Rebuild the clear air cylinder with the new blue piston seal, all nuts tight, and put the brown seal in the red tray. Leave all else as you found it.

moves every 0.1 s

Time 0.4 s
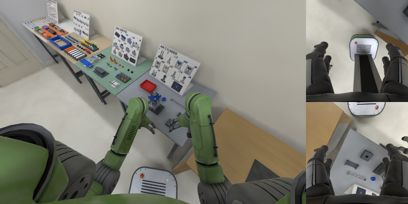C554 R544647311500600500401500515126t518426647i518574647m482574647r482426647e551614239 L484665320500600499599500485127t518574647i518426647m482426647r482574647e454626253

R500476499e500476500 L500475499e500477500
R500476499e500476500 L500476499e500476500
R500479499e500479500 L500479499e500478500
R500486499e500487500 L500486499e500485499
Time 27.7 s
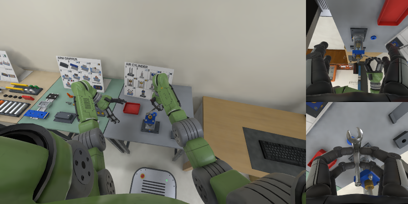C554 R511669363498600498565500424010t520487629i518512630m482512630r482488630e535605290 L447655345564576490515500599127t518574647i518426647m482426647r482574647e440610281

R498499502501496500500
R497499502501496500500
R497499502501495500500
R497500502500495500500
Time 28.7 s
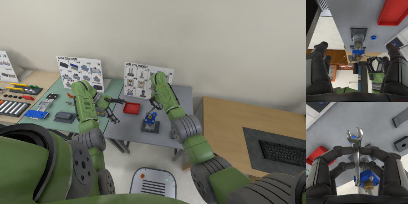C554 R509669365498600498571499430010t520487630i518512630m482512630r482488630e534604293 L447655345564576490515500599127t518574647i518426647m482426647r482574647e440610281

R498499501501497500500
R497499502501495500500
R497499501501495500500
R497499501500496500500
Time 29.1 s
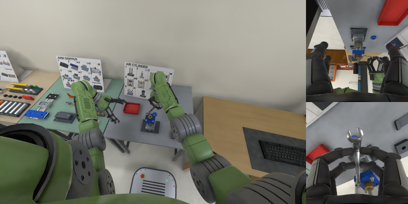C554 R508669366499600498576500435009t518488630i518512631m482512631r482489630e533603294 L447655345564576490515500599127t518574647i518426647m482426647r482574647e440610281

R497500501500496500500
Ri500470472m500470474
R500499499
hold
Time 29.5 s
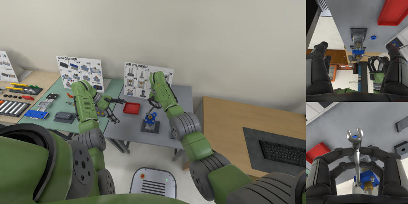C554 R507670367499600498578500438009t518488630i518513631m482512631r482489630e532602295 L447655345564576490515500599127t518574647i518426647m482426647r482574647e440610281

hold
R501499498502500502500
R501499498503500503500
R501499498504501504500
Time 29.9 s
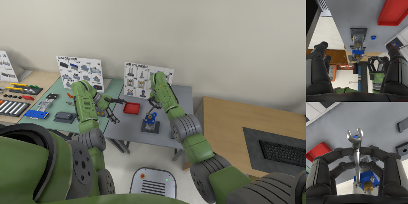C554 R507669367497600500578502438009t518488630i518512631m482512631r482489630e533603293 L447655345564576490515500599127t518574647i518426647m482426647r482574647e440610281

R501499498504501505500
R501500498504500505500
R501500499504500504500
R501499499504501504500t500517488i500472476m500472479r500526480
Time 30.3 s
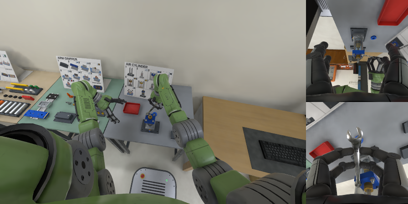C554 R507670367490599504578510438009t518487630i518512631m482512630r482488631e535607290 L447655345564576490515500599127t518574647i518426647m482426647r482574647e440610281

R501499499504501504500t500515490i500475479m500475482r500523483
Rt500513491i500478482m500478485r500520486
Rt500510493i500481486m500482489r500516489
Rt500508495i500485489m500486492r500513492
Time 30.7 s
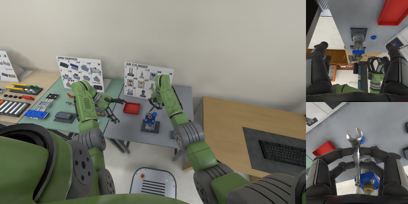C554 R507669367487599508577515438009t518487631i518512630m482512630r482488631e537609288 L447655345564576490515500599127t518574647i518426647m482426647r482574647e440610282

Rt500505496i500489492m500490494r500509494
R500500499t500503498i500493495m500494497r500505497
R498500500500497500500t500502498i500495496m500496498r500503497
R496499502499494499500
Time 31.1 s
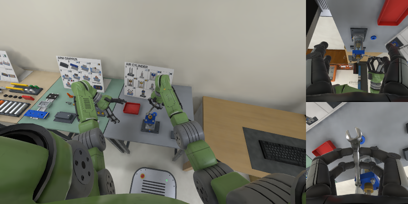C554 R507670368487599507579515440009t518486631i518511630m482512630r482487631e537608289 L447655345564576490515500599127t518574647i518426647m482426647r482574647e440610282

R495499502499493498500
R495499502499493497500
R495499502499493498500
R495498502499493498500
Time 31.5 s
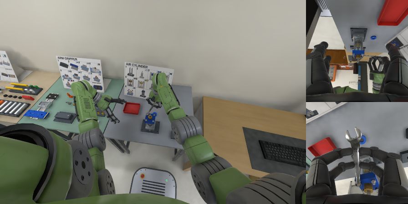C554 R504670369490599503585511449009t518485630i518511630m482512630r482487631e534605292 L447655345564576490515500599127t518574647i518426647m482426647r482574647e440610281

R495498502499493498500
R495498502499493497500t501504498m500496499r500506497
R495499501499493497500i500496497m500497499r500505497
R495499501500493498500
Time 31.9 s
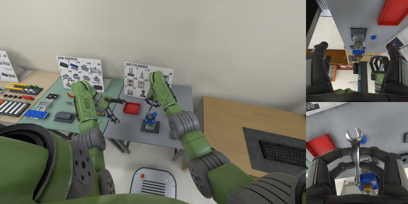C554 R502670370493600500590506458010t519486630i518512630m482512630r482488631e531601296 L447655345564576490515500599127t518574647i518426647m482426647r482574647e440610281

R495499501500493498500
R495499501499493498500
R495498501499493498500
R495498501500493497500e493496508
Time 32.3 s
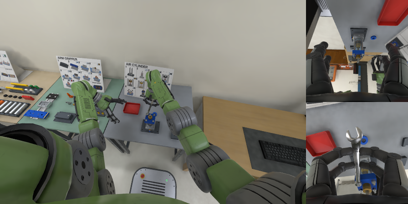C554 R500669371496600498595503468010t519486630i518512630m482512630r482488630e529598299 L447655345564576490515500599127t518574647i518426647m482426647r482574647e440610281

R494498501500493497500e492498507
R495499501500494498500e493498508
R497499500500496499500e496497506 Le499499502
Re498498503
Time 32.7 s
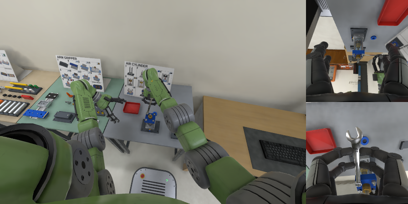C554 R498668372499600498597500475010t519486630i518512630m482512630r482488630e526596301 L447654345564576490515500599127t518574647i518426647m482426647r482574647e440608281

hold
hold
R503499499500503500500
R504499498500504500500
R503497499500503500500
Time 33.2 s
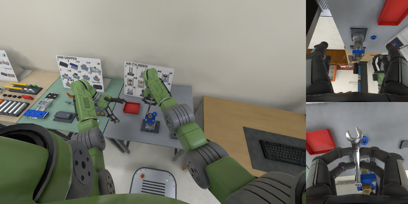C554 R498668372499600498596500473010t519486630i518512630m482512630r482488630e527596301 L447654345564576490515500599127t518574647i518426647m482426647r482574647e440608281

R502496499
R501494499
R502493499
R502492499
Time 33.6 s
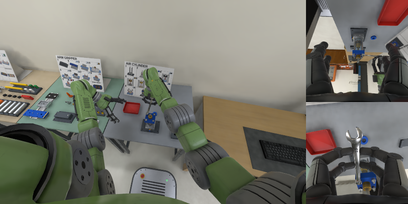C554 R499666371499600498596500471010t519486630i518512630m482512631r482488630e527596301 L447654345564576490515500599127t518574647i518426647m482426647r482574647e440608281

R502491499m500494497
R501490500i500493497r500506497
R501490500t499503499i500495498m501496498r500502499
R501490500
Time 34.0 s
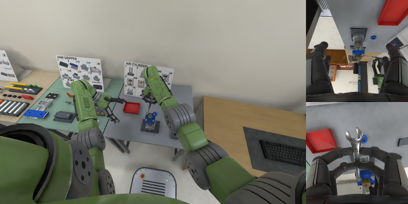C554 R499664371499600498596500471010t519486630i518512630m482508628r482492628e527595301 L447654345564576490515500599127t518574647i518426647m482426647r482574647e440608281

R501491500t500505498i501494497m500498500r500501500
Ri501493497r500502500
Rt500504498i500494498m500496499r500504499
Rt500503499i500495499m500495498r500505499
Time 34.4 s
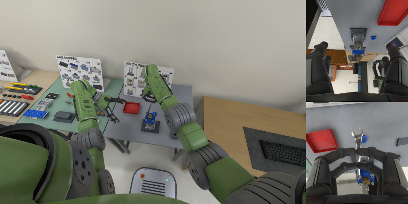C554 R499661372499600498596500471000t519491629i518506628m482507629r482493628e527594301 L447654345564576490515500599127t518574647i518426647m482426647r482574647e440608281

Rt500503502i500499503m500498502r500502502
Rr500502503
Rt500495507i500504505m500506508r500494508
Rt500476516i500528518m500527517r500473517
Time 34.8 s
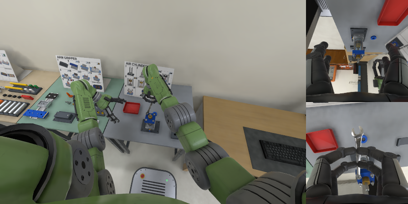C554 R499661372499600498596500471000t518491632i518506631m482508633r482493633e527594301 L447654345564576490515500599127t518574647i518426647m482426647r482574647e440608281

Rt500452518i500548519m500547518r500453518
Rt500447510i500560511m500558509r500442509
Rt500459500i500542500m500541500r500459500
Ri500523496m500523496r500477496
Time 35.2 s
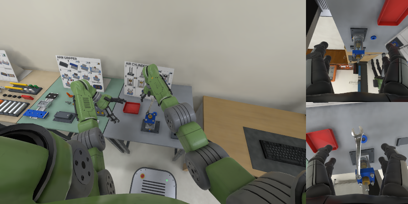C554 R499661372499600498596500471119t519432648i518567649m482567649r482433649e527594301 L447654345564576490515500599127t518574647i518426647m482426647r482574647e440608281

Rt500490498i500510497m500510497r500490497
Rt500496499
Rt500497499
Rt500506500i500497500m500498500r500502500
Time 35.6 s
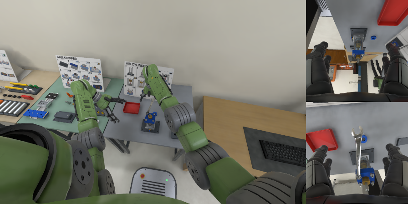C554 R499661372499600498596500471126t519426646i518574647m482574647r482426647e527594301 L447654345564576490515500599127t518574647i518426647m482426647r482574647e440608281

R502500498499500500500t500514500i500491500m500491500r500509500
R502501498i500488500m500488500r500512500
R502502498498500501500t500509500i500489500m500489500r500511500
R502502498498500501500t500505500i500489500m500489500r500511500
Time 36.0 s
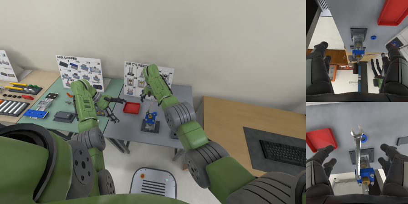C554 R499662371499600495596500471104t519440647i518560647m482561647r482439647e527593302 L447654345564576490515500599127t518574647i518426647m482426647r482574647e440608281

R502501499498500501500t500504500i500489500m500489500r500511500
R502501499498500501500t500504500i500489500m500489500r500511500
R502502498t500506500i500489500m500489500r500511500
R502502498499500501500t500507500i500489500m500489500r500511500
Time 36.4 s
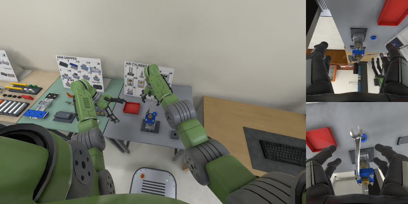C554 R499663371498600493596500471084t518447647i518547647m482548647r482453647e527592303 L447654345564576490515500599127t518574647i518426647m482426647r482574647e440608281

R502502498498500501500t500508500i500489500m500489500r500511500
R502501499t500508500i500488500m500489500r500511500
R501500499499500500500t500509500i500488500m500488500r500512500
R501500498t500509500i500488500m500488500r500512500
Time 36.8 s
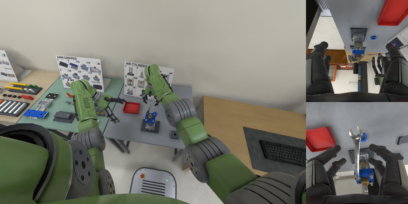C554 R499664371497600490596500471060t518457647i518533647m482534647r482466647e527591305 L447654345564576490515500599127t518574647i518426647m482426647r482574647e440608281

Rt500509500i500488500m500487500r500513500
Rt500512500i500494500m500494500r500506500
Rt500512500i500494500m500494500r500506500
Rt500513500m500496500
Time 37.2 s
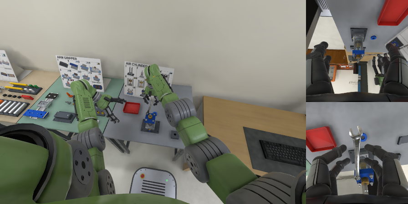C554 R499664371497600491596500471039t518469647i518525647m482525647r482475647e527591305 L447654345564576490515500599127t518574647i518426647m482426647r482574647e440608281

Rt500505498i500490497m500489497r500511497
Rt500502500i500499500m500498500r500502500
Rt500502500
R501501498i500503501
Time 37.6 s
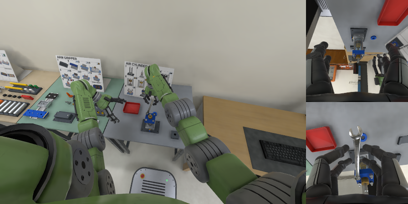C554 R499664371497600491596500471029t518476647i518521646m482520647r482480647e527591305 L447654345564576490515500599127t518574647i518426647m482426647r482574647e440608281

R501503498m500502500r500498500
R501504498
R501504498
R501504498
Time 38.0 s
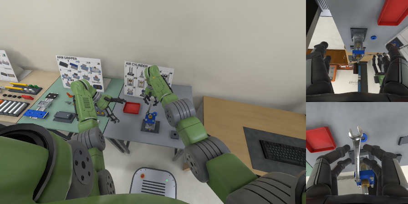C554 R499666371497600490596500471028t518478647i518522647m482522647r482478647e527592305 L447654345564576490515500599127t518574647i518426647m482426647r482574647e440608281

R501504497
R501504497
R502504497
hold
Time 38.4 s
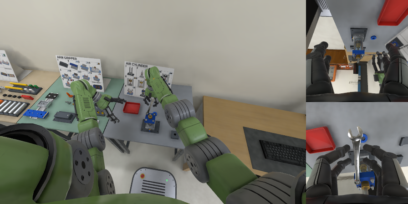C554 R500668371497600491596500471028t518478647i518522647m482522647r482478647e527593305 L447654345564576490515500599127t518574647i518426647m482426647r482574647e440608281

R502501498
R501500498
hold
hold
R501498498
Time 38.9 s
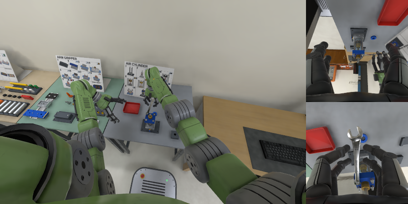C554 R500669371497600491596500471028t518478647i518522647m482522647r482478647e527593305 L447654345564576490515500599127t518574647i518426647m482426647r482574647e440608281

R501497498
hold
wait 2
Rt500505500i500495500m500495500r500505500
hold
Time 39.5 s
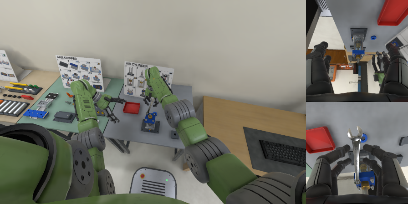C554 R500668371497600491596500471028t518478647i518522647m482522647r482478647e527593304 L447654345564576490515500599127t518574647i518426647m482426647r482574647e440608281

Rt500505500i500495500m500495500r500505500
Rt500505500i500495500m500495500r500505500
Rt500505500i500495500m500495500r500505500
Rt500505500i500495500m500495500r500505500
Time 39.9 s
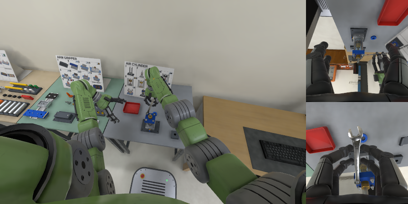C554 R500668371497600491596500471014t518485647i518515647m482515647r482485647e527593304 L447654345564576490515500599127t518574647i518426647m482426647r482574647e440608281

Rt500501500i500499500m500495500r500505500
Rm500498500r500501500
Rt500505498i500493497m500495498r500505498
Rt500509496i500488495m500490495r500510495
Rr500511495
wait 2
Rt500515493i500477489m500478490r500522490
Rt500527485i500462476m500463477r500537477
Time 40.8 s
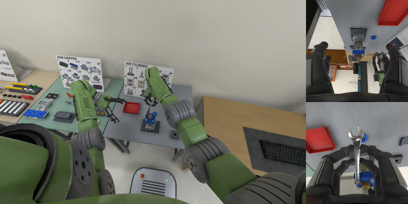C554 R500668371497600491596500471009t518488646i518513646m482512646r482488646e527593304 L447654345564576490515500599127t518574647i518426647m482426647r482574647e440608281

Rt500534477i500453463m500454464r500546464
Rt500534477i500453464
hold
Rt500533478
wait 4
R502498499
hold
hold
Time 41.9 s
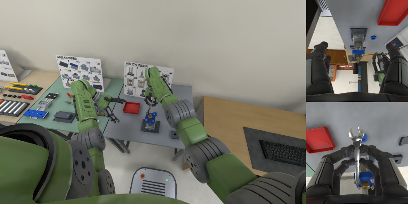C554 R500668371497600491596500471008t519489645i518513646m482511646r482489646e527593305 L447654345564576490515500599127t518574647i518426647m482426647r482574647e440608281

hold
R501497499501500500500
R502496498503500500500
R502496498503500500500
